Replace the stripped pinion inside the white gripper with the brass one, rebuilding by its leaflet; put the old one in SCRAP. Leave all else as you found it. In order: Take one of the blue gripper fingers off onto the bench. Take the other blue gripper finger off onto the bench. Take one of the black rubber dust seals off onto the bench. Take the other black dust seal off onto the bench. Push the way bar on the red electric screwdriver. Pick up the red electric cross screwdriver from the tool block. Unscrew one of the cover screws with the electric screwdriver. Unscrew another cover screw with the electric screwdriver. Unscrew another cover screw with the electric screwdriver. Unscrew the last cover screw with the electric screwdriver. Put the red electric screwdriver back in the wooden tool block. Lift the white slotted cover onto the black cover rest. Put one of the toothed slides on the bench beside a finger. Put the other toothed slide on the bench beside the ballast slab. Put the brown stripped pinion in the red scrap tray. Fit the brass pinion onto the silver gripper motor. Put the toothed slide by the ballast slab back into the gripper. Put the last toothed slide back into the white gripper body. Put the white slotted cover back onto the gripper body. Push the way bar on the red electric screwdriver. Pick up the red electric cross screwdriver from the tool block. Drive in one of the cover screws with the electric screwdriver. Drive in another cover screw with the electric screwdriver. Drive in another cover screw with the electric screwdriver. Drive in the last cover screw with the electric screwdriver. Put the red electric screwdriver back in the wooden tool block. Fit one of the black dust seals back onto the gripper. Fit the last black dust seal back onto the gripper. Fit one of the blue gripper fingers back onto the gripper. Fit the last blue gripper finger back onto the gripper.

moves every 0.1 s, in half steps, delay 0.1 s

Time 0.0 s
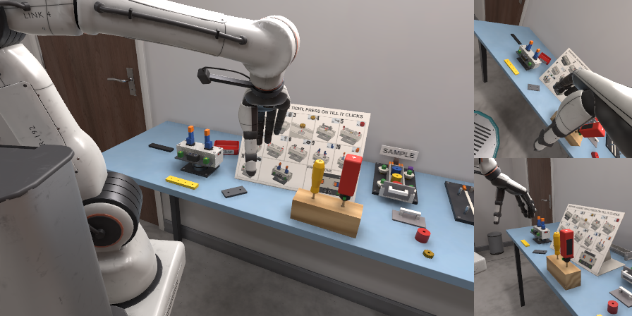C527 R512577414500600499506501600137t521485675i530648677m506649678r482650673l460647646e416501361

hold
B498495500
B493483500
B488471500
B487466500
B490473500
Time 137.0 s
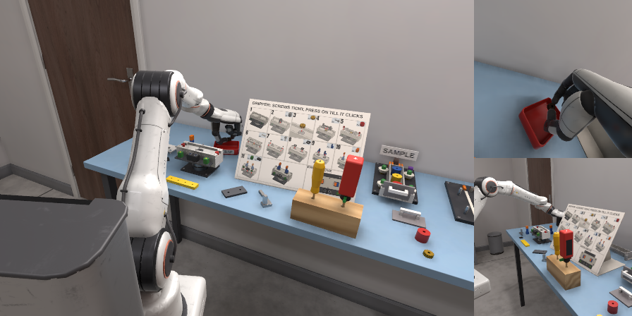C527 R497630548520597513581476553007t524546654i525584657m509563592r486560582l469558574e457544419

R502498497m500500503l501499502
hold
hold
hold
R503512499
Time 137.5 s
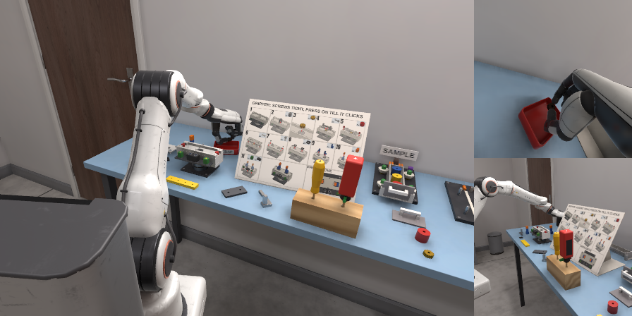C527 R497630548520597513581476553007t524546654i525584657m509562596r486559585l470557577e457543419

R506524502500502500500
R507532500
R503526499
R499516497
hold
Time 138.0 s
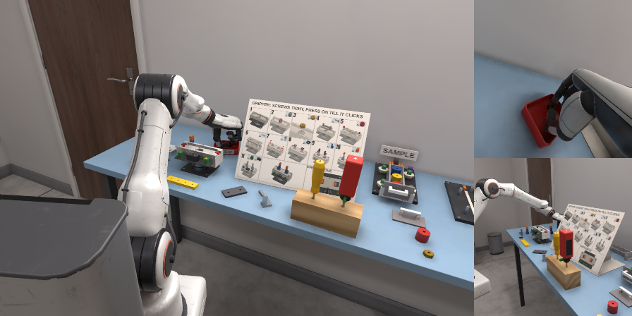C527 R498637548520597513582476552007t524546654i525584657m510562596r486559585l470557577e458546421

hold
hold
Rt500502500r500500501
Rt500501500i500499500r500500501
Rt500499500i500501500r500500499
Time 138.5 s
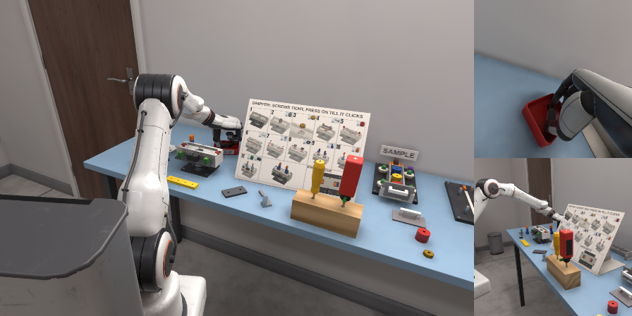C527 R498637548520597513582476552007t524545655i525584657m510562596r486559586l470557578e457546421

Ri500502500r500500499
Rt500498500i500502500
Rt500497500i499503500r500500501
Rt500499500i499504500m500499505r500500503l500499502
Rm499499507r500499506
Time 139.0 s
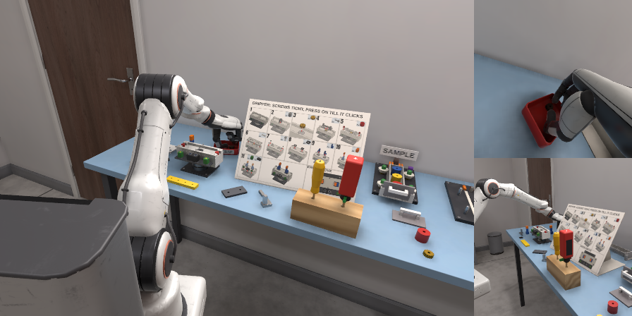C527 R498636548520597513582476552012t524542655i525588657m509562597r486559586l470557578e457546421

Rm499500507r500499506l500499502
Ri500500499r500498504l500500502
Rt500501500m500500503r500500503l500500502
Rm500500502r500500502l501500502
Rl501500502
Rl501500503
hold
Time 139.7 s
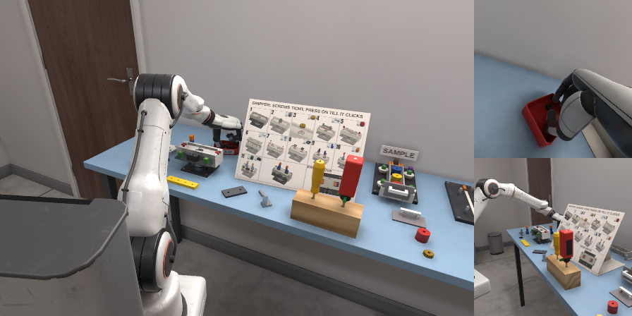C527 R498636548520597513582476552011t524544655i525590656m509561605r486557594l470556584e457546421

R501496498t500497500i500503500
R501476498t500496500
R501452498
R502422497
R503404495499500502500
R508392495
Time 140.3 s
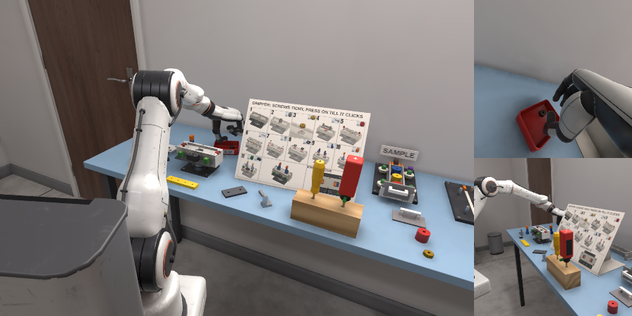C527 R499624548521597513582476552016t524540655i525593657m509562605r486557594l470556584e457543419

R512392493498500503500
R518394487
R524392485
R532398480499500502500
R539402475
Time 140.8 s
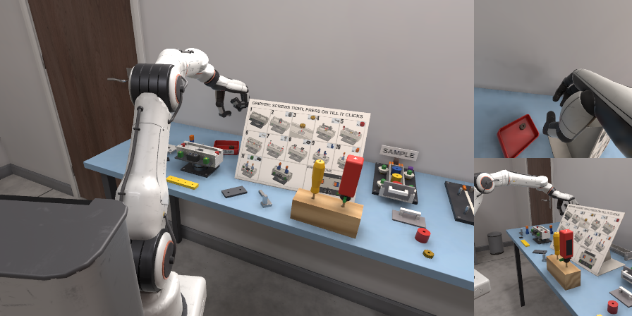C527 R504593545518598512582478552016t524540655i525593657m509562605r486557594l470556584e460538412

R548410469497500501500
R557416463497500501500
R565424458499500502500
R572432451
R575442446499500502500
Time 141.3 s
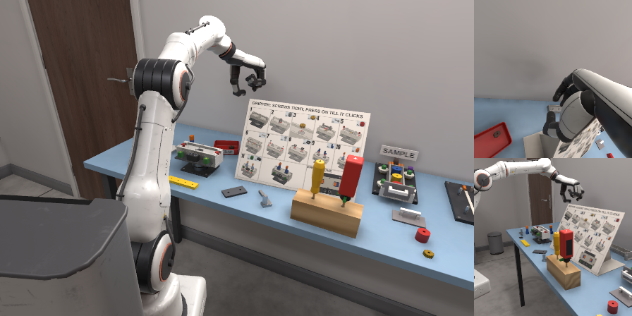C527 R518573536517598511583480553016t524540655i525593657m509562605r486557594l470556584e464535408

R580450442499500502500
R582460439499500502500
R581470436
R580476435
R582480431499502502500
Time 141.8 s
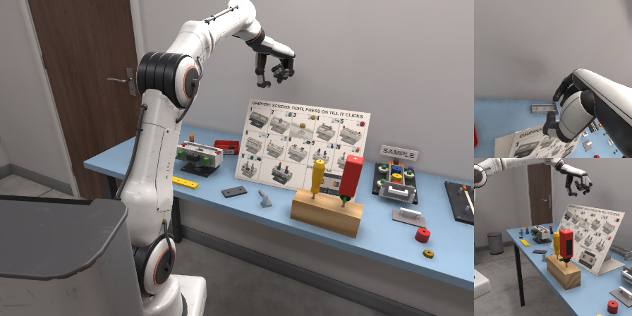C527 R539562519515598510583482553016t524540655i525593657m509562605r486557594l470556584e469531398

R581484429
R581490426
R579492425497500501500
R578494422
R576500423
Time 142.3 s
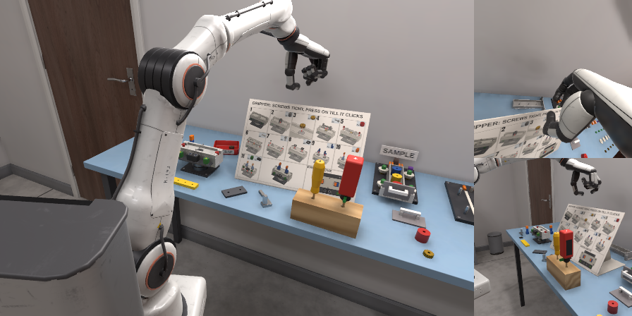C527 R562559500513599508583485554016t524540655i525593657m509562605r486557594l470556584e474528389

R574502421500500500500
R573506419499502502500
R569506418
R566510419
R568512415497500501500
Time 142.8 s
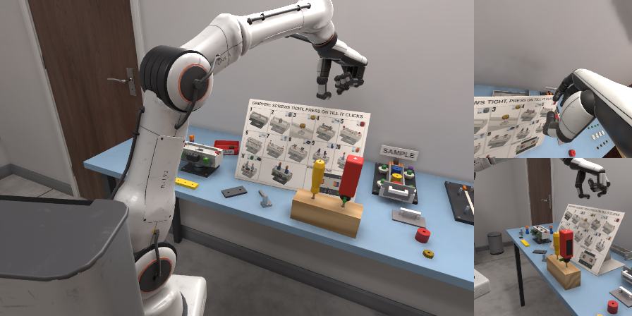C527 R581561478512599508583486553016t524540655i525593657m509562605r486557594l470556584e477526381

R566516416
R564518415
R559520415499502502500
R558522413
R557526415
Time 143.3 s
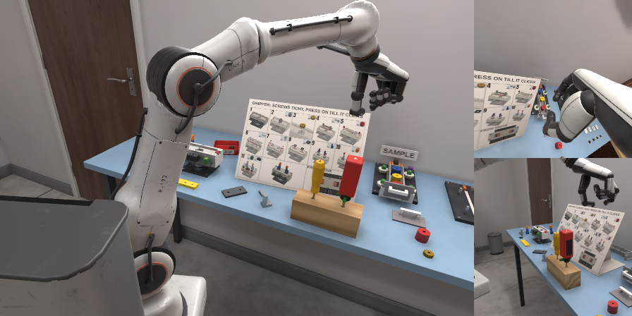C527 R600567452509599507584488554016t524540655i525593657m509562605r486557594l470556584e481526375

R556530412497500501500
R553534413
R549536415497502501500
R546540413
R546546413
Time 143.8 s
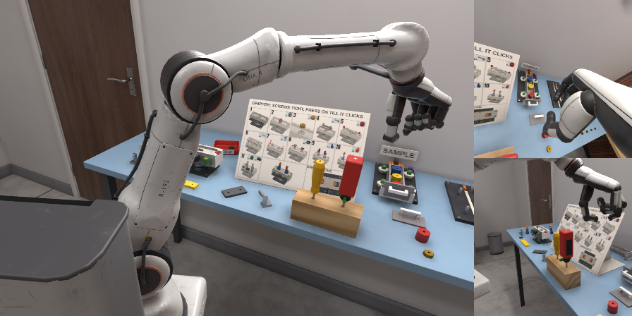C527 R614576431508600505584490554016t524540655i525593657m509562605r486557594l470556584e486527371

R543554418499500502500
R540558423
R535564427497502501500
R530572431
R527580439497500501500
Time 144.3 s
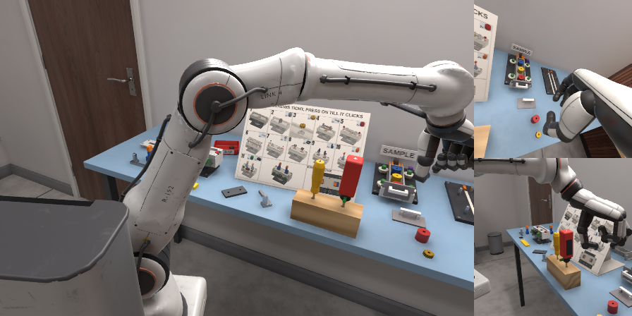C527 R625593409506600505584492554016t524540655i525593657m509562605r486557594l470556584e493529367

R523586446
R519594455497502501500
R513596465497502501500
R509602475
R506602483499500502500
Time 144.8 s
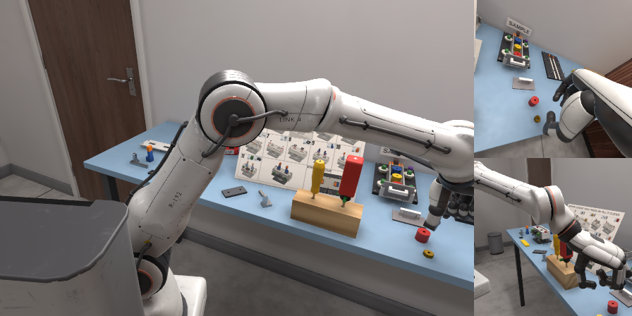C527 R630618396505600503584494554016t524540655i525593657m509562605r486557594l470556584e501533364

R503586492
R499562497
R497528501
R497508501
hold
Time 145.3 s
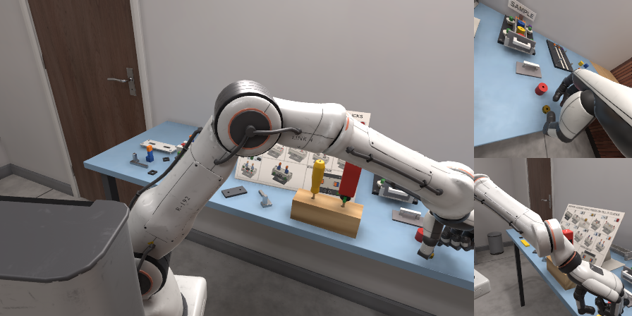C527 R631635395504600503584495554016t524540655i525593657m509562605r486557594l470556584e507537364

hold
hold
hold
R497498501
R496498502
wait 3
R498510503
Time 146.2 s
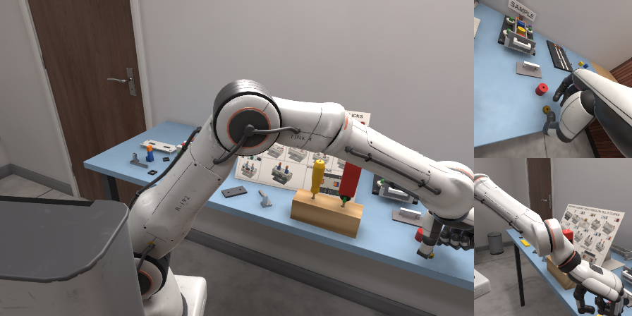C527 R631635395504600503584495554016t524540655i525593657m509562605r486557594l470556584e506537364

R497522505
R496528502
R497524501498500499500
R497518501
R497512501
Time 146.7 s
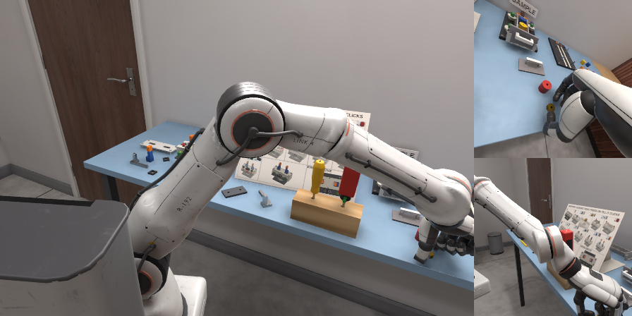C527 R630641395504600502584495554016t524540655i525593657m509562605r486557594l470556584e508538364

hold
R500502500
hold
hold
hold
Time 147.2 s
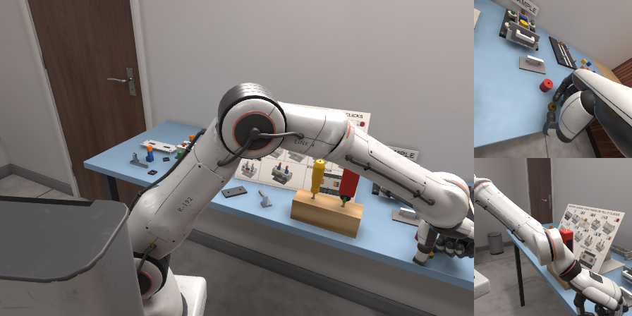C527 R630642395504600502584495554016t524540654i525593657m509562605r486557594l470556584e508538364

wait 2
Rt500507501i500495500
hold
Rt500506500i500495500
Rt500502500i500495500
Ri501495500
Rt500501500i501495500
Rt500498500i500499499
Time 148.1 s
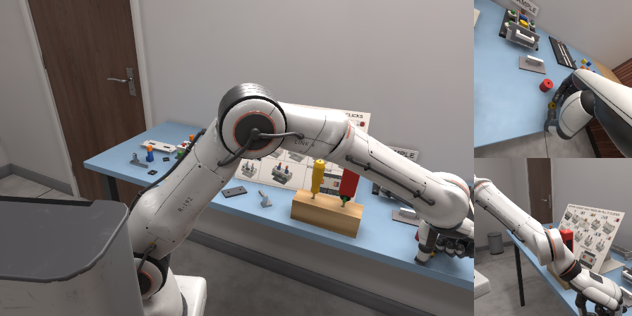C527 R631642395504600502584495554007t524546655i525587657m509561605r486557594l470556584e508538364

Rt500501499i500497498m500500497r500500497l500500497
Rm500500495r500500496l501500496
Rt501503499i501496499r500500496
Rm500500495r500500496l501501496
Rm500500496r500500496
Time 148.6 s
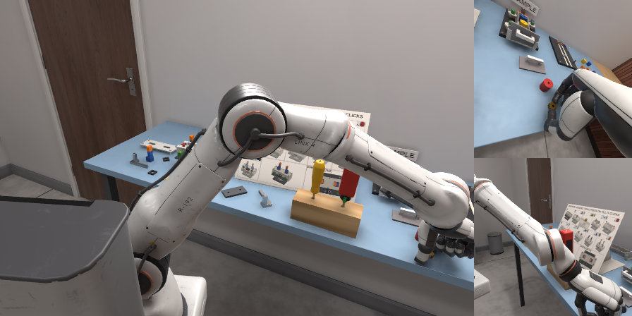C527 R631642395504600502584495554006t524546654i526585656m509562600r486557590l470556581e508538364

Rt500503499m500500496r500500496l500501497
R497492501m500500496r500501496l500501497
R497480501
R499458502500496500500t500504499m500501497r499501497l500501497
R499434502500488500500
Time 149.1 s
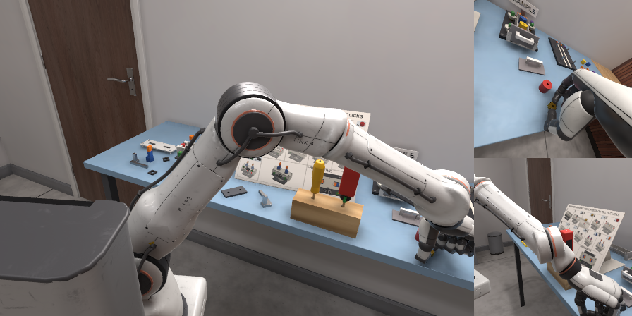C527 R630639396504600502584495554006t524546654i526585657m509562594r486558584l470558576e508538364

R494414501500482500500t501504499i500496498m500501498r499502498
R491398504500476500500
R485390509500472500500
R477388514500472500500
R468396520501472503500
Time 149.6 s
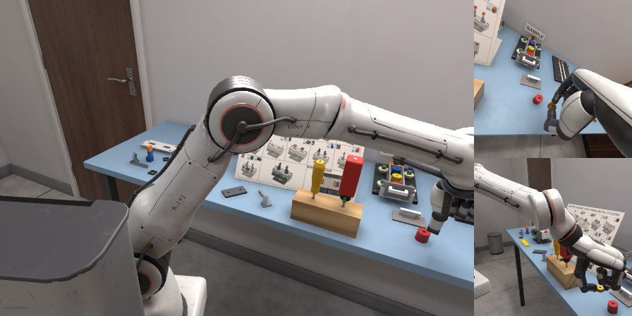C527 R628614397505600503571495570006t525547654i525585656m509563592r485560582l469558574e504535363

R458400528501472503500
R447408535501472503500
R435416542501472503500
R427430548501472503500
R418442554501472503500
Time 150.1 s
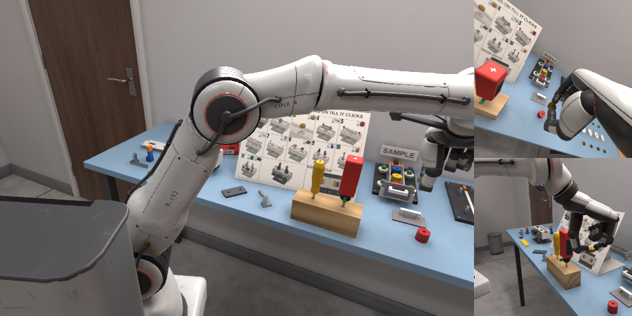C527 R615590406504600504551495586006t525547654i525585656m509563592r485560582l469558574e498532364

R414454557501472503500
R413464558501472503500
R409474561501470503500
R408482562501472503500
R405486563501472503500
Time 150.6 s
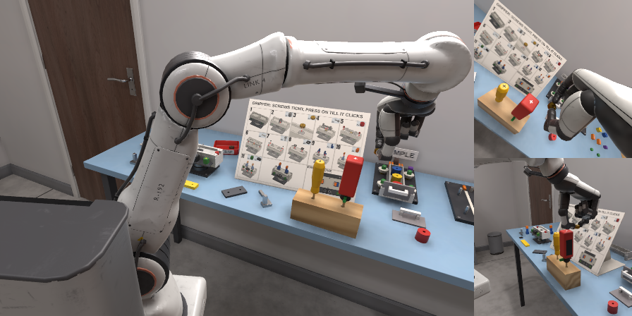C527 R592580422503600504526495596006t525547654i525585656m509563592r485560582l469558574e487527366

R404490562501472503500
R406496561501472503500
R405498563501470503500
R406502561501472503500
R405506563501472503500
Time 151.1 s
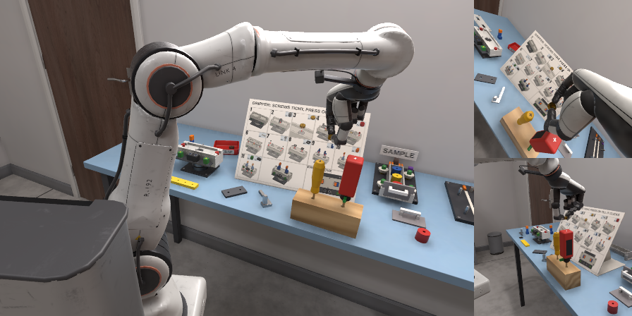C527 R567578439502600505500495600006t525547654i525585656m509563592r485560582l469558574e475523367

R404506562501472503500
R405508563501472503500
R409510561501472503500
R409512561501472503500
R406514561501472503500
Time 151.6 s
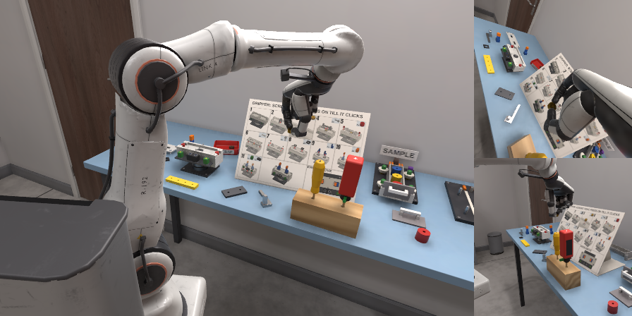C527 R542581456500600504474496597006t525547654i525585656m509563592r485560582l469558574e469522368

R407516559502472501500
R409518561502472501500
R409518561502472504500
R407520559502472504500
R410522559502474501500
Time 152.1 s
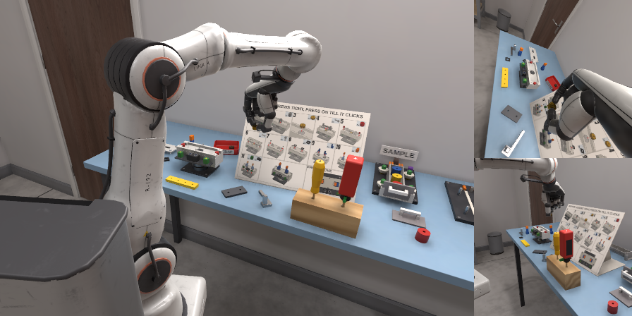C527 R514587474498600503447496585006t525547654i525585656m509563592r485560582l469558574e467523372

R409524561502474501500
R410526559502472504500
R410528559503472502500
R411532557503474502500
R411536557502474501500
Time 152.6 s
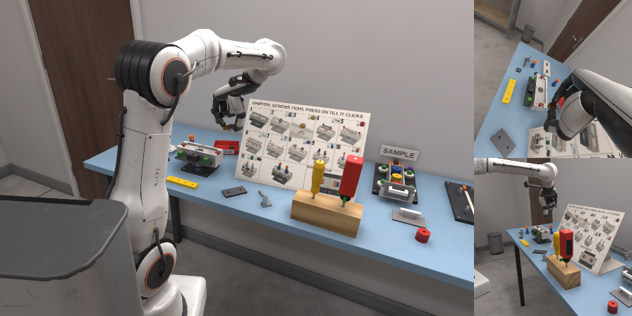C527 R493593489498600503429496570006t525547654i525585656m509563592r485560582l469558574e468524379

R414542557502472501500
R418552554503472502500
R428562546502474504500
R445564534502476504500
R470558521503482502500
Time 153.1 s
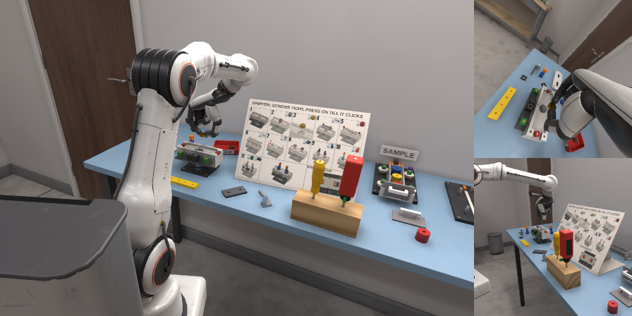C527 R470609504496600501412496548006t525547654i525585656m509563592r485560582l469558574e469530396

R487542509502490501500
R497516501502496501500
hold
hold
hold
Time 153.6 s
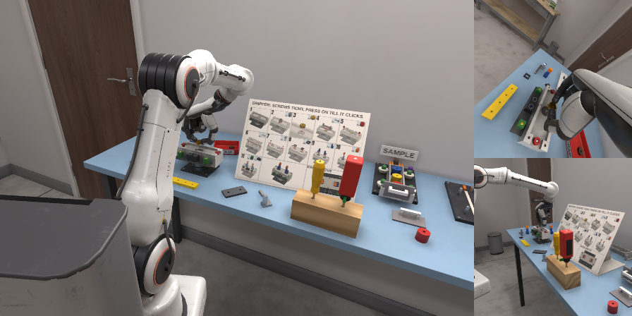C527 R468614506496600502410495543006t525547654i525585656m509563592r485560582l469558574e470531399

hold
hold
R502500497
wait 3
R501512498
R501526498
